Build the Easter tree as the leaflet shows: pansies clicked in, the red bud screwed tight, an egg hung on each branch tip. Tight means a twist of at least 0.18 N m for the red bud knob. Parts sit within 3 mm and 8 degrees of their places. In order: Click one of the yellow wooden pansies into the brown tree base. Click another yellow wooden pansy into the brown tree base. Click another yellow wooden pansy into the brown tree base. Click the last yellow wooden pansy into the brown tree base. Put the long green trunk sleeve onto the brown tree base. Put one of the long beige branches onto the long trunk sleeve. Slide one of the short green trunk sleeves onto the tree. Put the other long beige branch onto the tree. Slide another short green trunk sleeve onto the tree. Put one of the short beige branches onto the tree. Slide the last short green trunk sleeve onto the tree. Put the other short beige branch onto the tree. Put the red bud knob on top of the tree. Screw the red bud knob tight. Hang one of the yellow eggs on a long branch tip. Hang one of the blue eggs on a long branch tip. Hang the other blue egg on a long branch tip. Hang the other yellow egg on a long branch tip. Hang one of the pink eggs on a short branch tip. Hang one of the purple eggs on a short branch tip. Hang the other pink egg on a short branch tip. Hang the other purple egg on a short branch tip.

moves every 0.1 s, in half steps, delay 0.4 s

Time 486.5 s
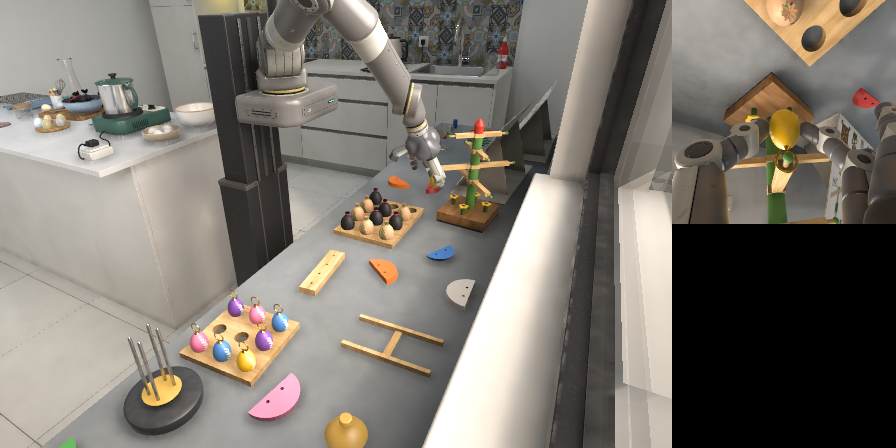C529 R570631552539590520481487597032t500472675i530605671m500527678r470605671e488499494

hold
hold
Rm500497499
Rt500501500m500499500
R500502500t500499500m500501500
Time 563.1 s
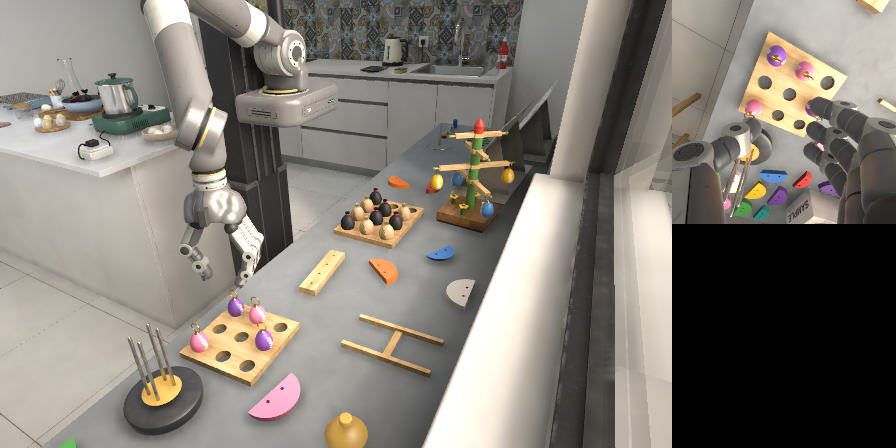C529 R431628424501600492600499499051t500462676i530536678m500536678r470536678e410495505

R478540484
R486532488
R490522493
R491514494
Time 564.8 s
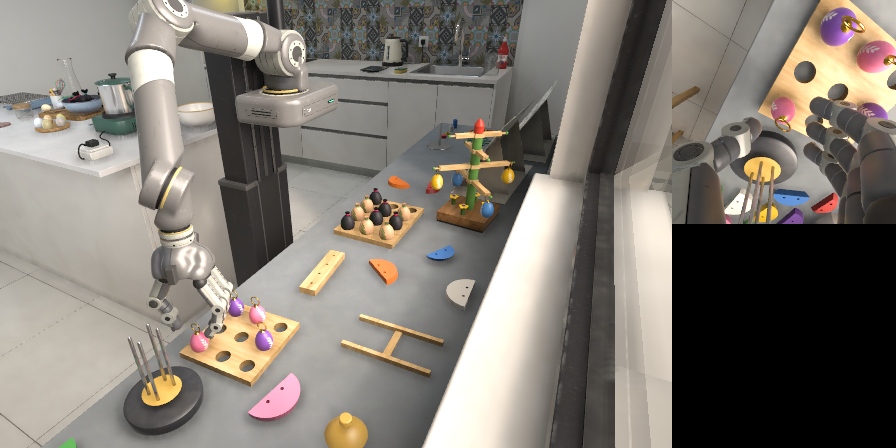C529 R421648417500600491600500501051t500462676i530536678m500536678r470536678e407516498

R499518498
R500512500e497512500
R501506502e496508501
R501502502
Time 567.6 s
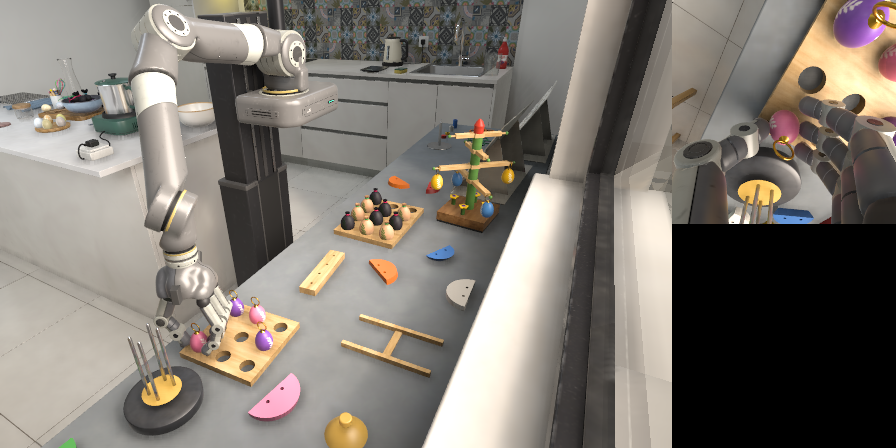C529 R420657417500600491600500501032t500472675i530525678m500527678r470525678e407522496

R503428500
R516422508500506500500
R537426520502516499500e513436518
R561440532503524500500e525438514
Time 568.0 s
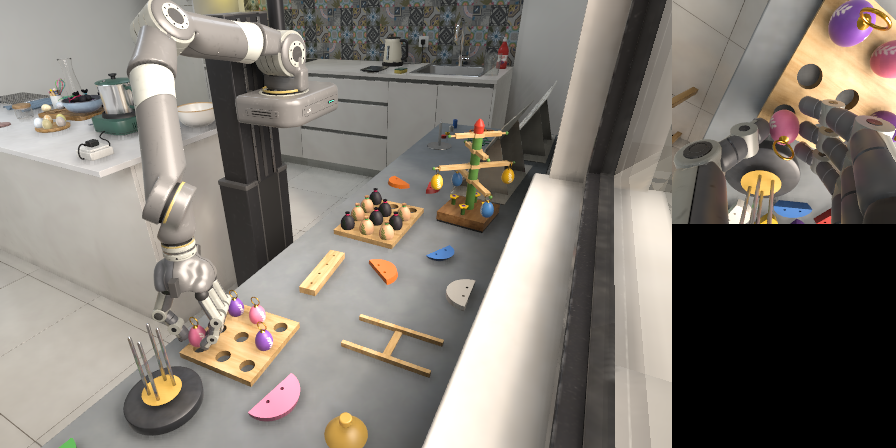C529 R421651417500600491600500501032t500472675i530525678m500527678r470525678e407516498

R576462543503532500500
R584476547503534498500
R584478547503534498500
R584478547502534499500
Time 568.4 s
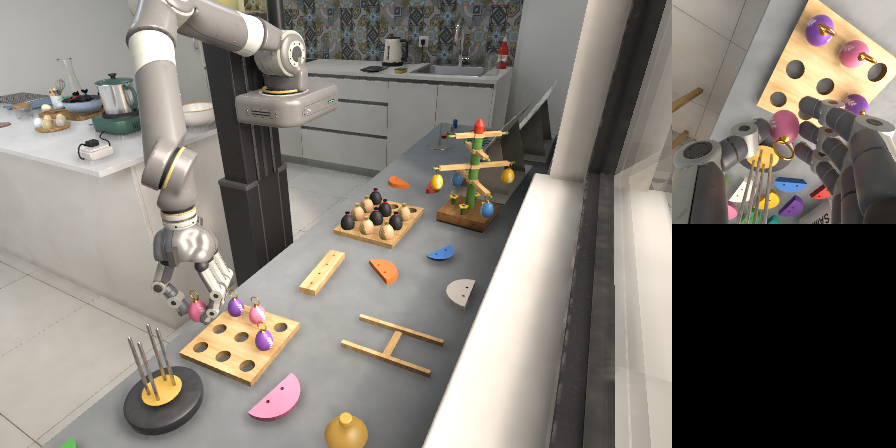C529 R426634420500600491600500493032t500472675i530525678m500527678r470525678e410502501

R588478549503534498500
R588478549503534498500e550464503
R584480547502534499500e548468504
R583480545502534499500
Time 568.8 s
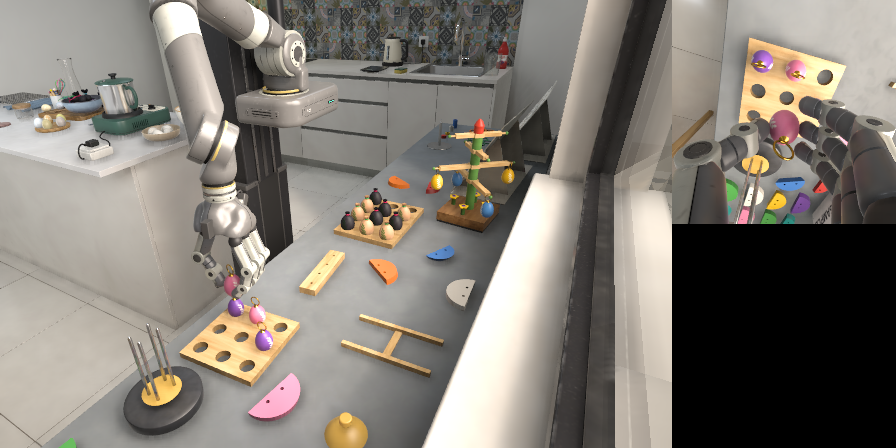C529 R445629430498600492595499467032t500472675i530525678m500527678r470525678e421490502

R588480545503536498500
R592480547503536498500
R590480548503534498500
R588480549502534499500
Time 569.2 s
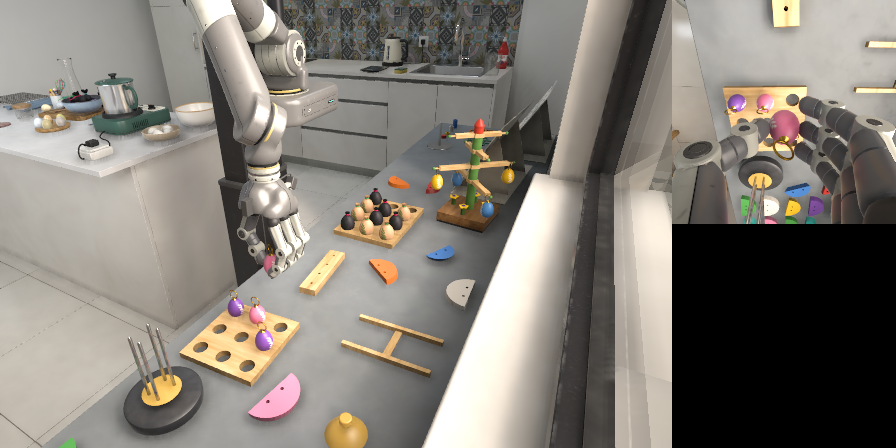C529 R464624440497600494583499444032t500472675i530525678m500527678r470525678e433482503

R586480549502534499500e553480511
R586480546503534498500e548484512
R586482546503534498500e553484511
R586482549502534499500e554486512
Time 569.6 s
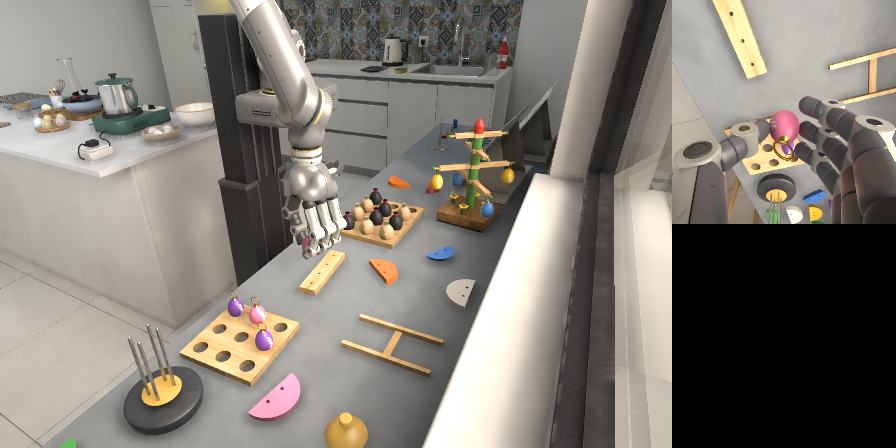C529 R484619450497600496564499424032t500472675i530525678m500527678r470525678e447476505

R584486553503534500500e552488514
R582488554502534499500e555490514
R585490552502534499500e557494513
R588494552502534499500e558500512
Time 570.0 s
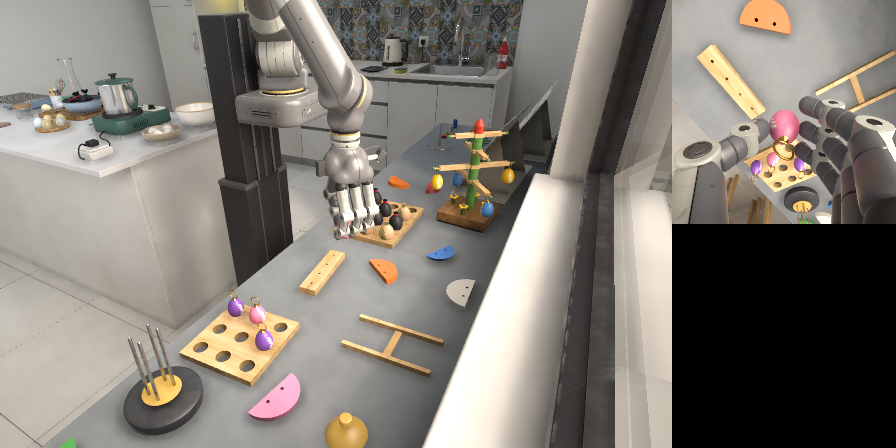C529 R503615461497600498542499409032t500472675i530525678m500527678r470525678e458472508

R589494554501534502500e558502512
R588494555501534502500
R585498554500532500500
R585500554500532500500
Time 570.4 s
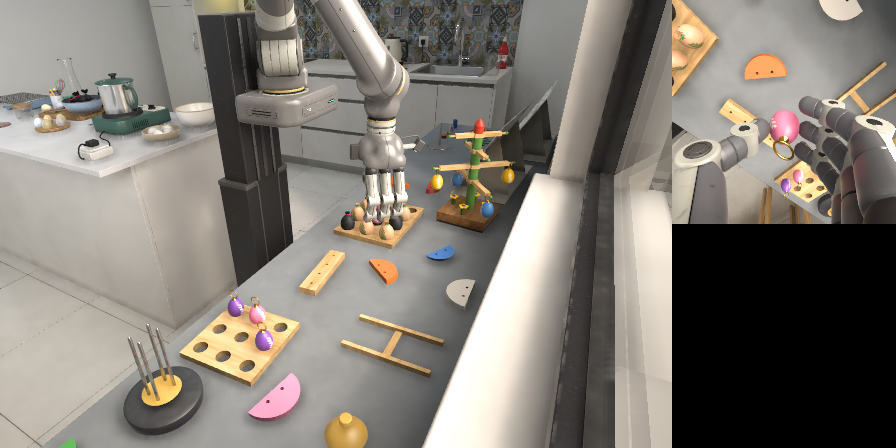C529 R522613472497600500517500401032t500472675i530525678m500527678r470525678e471471511

R586502553500534500500
R588502552500534500500e559516513
R588498552502534499500e557518513
R587498550502534499500e557518517
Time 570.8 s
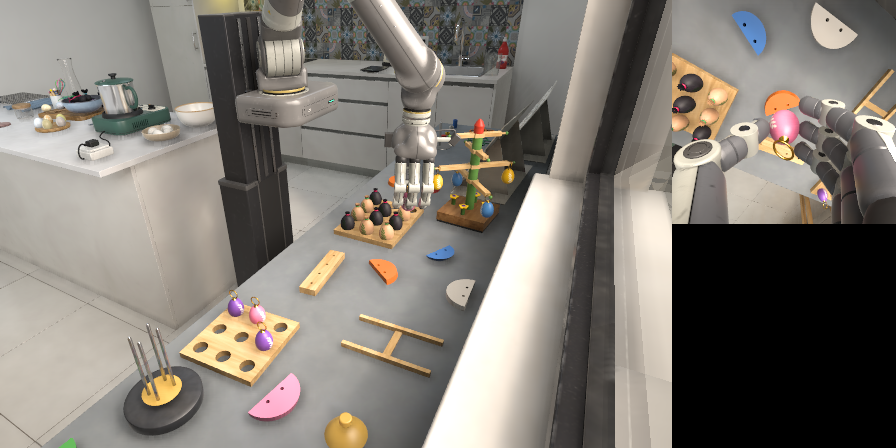C529 R541612484496600501491501400031t500472675i530525678m500527678r470525678e485471514

R587498550500534500500e560520520
R586502549500532500500e560524520
R584504550500532500500e558526522
R581504549500532500500
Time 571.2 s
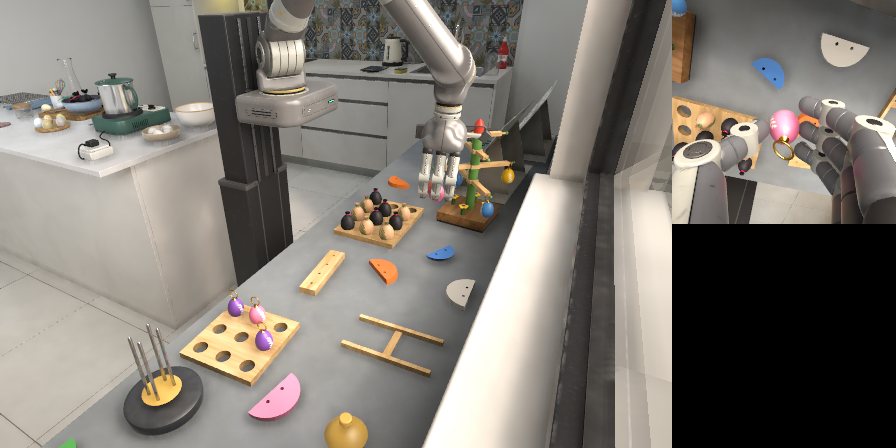C529 R561612495496600503464501407031t500472675i530525678m500527678r470525678e498475518

R577504547500532500500
R570504545500528500500
R566502543500526500500
R554504542502522499500
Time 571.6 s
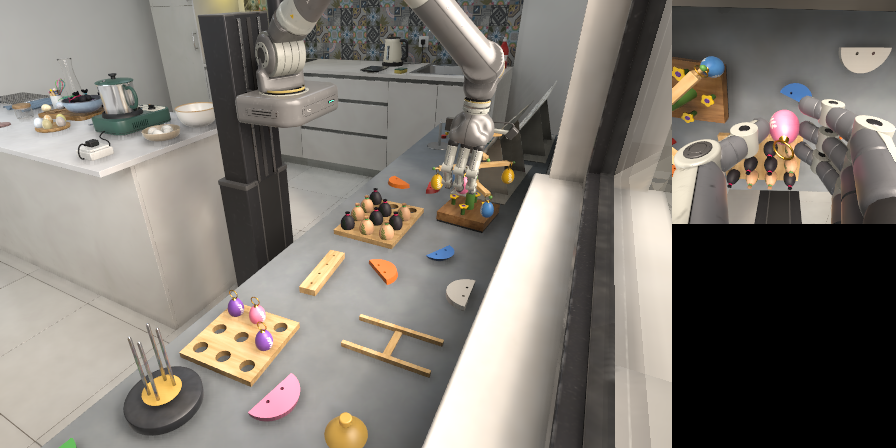C529 R582613507496600504439501421031t500472675i530525678m500527678r470525678e511480522

R538506544502518499500
R522508543500516500500e519510516
R512510541500514500500
R508510534500510500500
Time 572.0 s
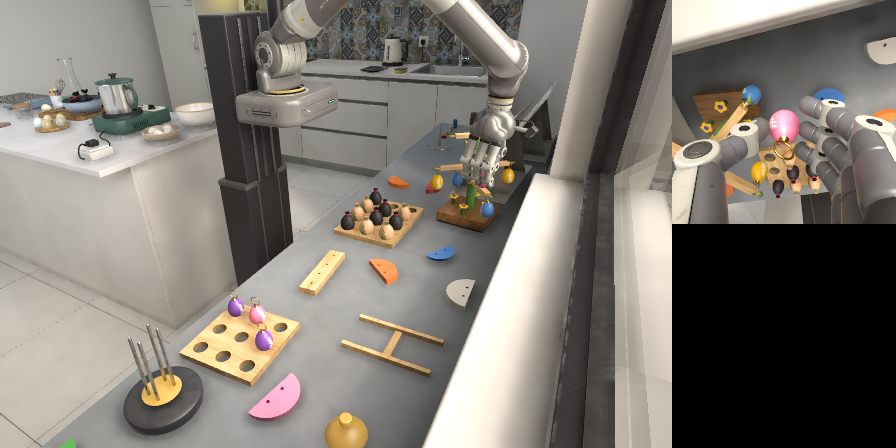C529 R596614516496600505426501433031t500472675i530525678m500527678r470525678e522486528

R504508529500506500500
R503506520500504500500
R502504513500504500500
R500502507
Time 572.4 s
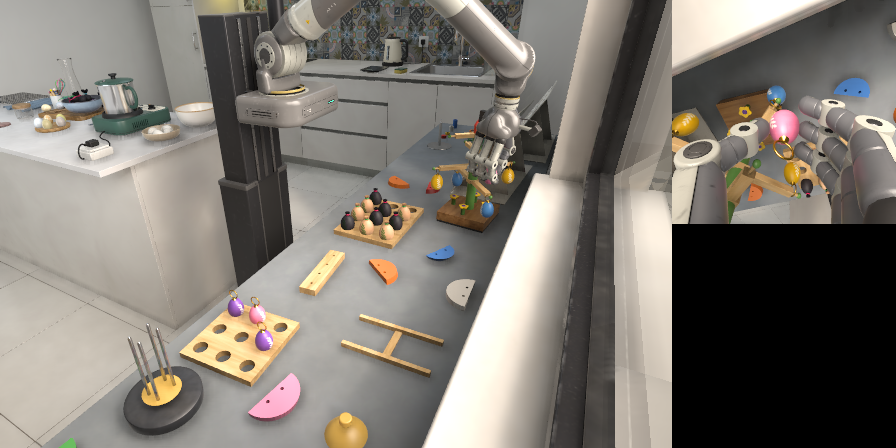C529 R601616526496600506418500443031t500472675i530525678m500527678r470525678e525487532

hold
hold
R500500500t500502500
hold
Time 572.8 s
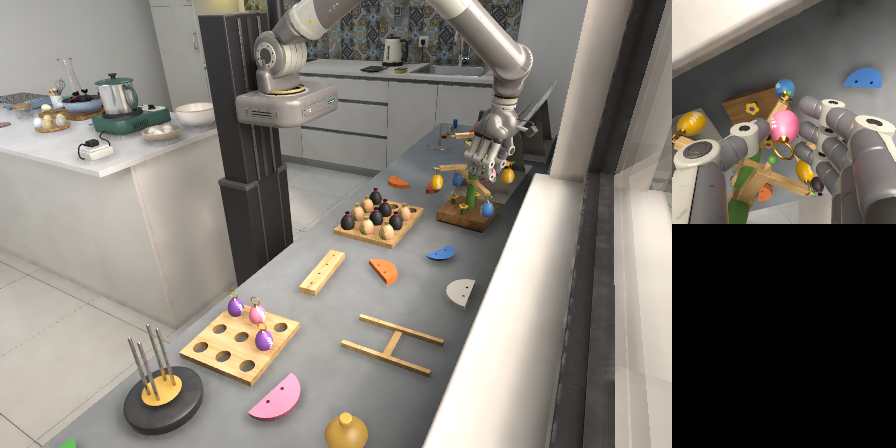C529 R601617529496600506416500445031t500472675i530525678m500527678r470525678e526487533

R500502503
R499502506t500503500i500499500r500499500
R500502510
R499502513
R498500514
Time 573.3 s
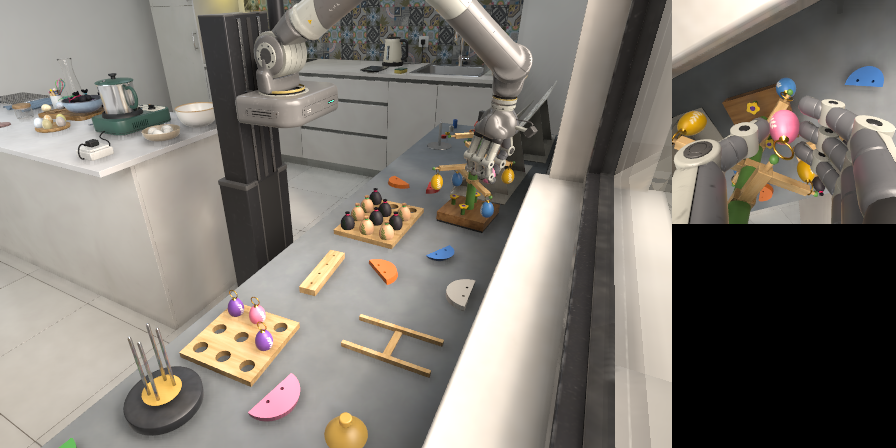C529 R601617529496600506416500445031t500472675i530525678m500527678r470525678e526487533

R498498514t500501500
R497498517
R496500515i500501500m500497500r500501500
R498502511t500501500
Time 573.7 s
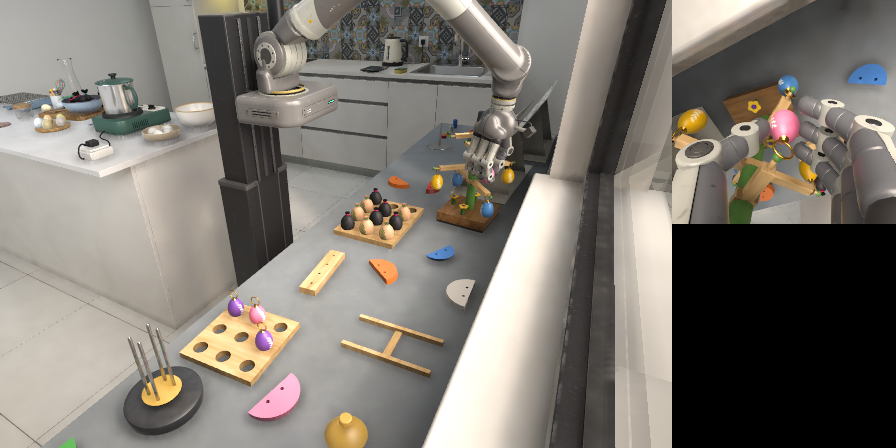C529 R601618531496600506416500445031t500472676i530524678m500527678r470524678e527487535

R500502510
R499502508
R499504506t500501499
R501506502m500498499
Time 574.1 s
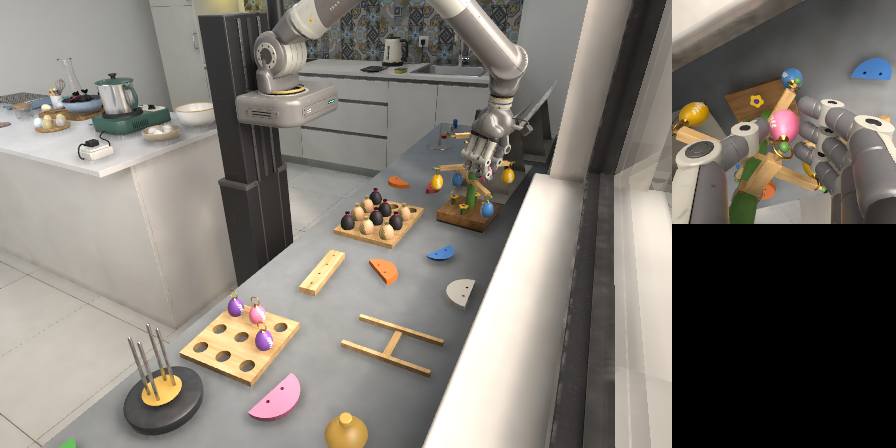C529 R601618535496600506416500445031t500472676i530524678m500527678r470524678e527486536

hold
R500504500
Rt500502500
Rt500503500i500499500m500497500r500499500
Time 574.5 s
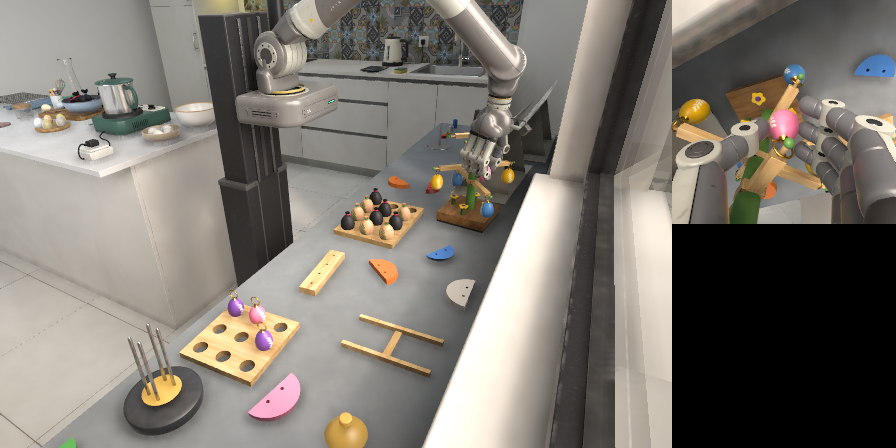C529 R601619536496600506416500445031t500472676i530525678m500526679r470525678e527486536

Rt500504499
hold
Rt500501500m500498500
Rt500499500i500501500m500500499r500501500
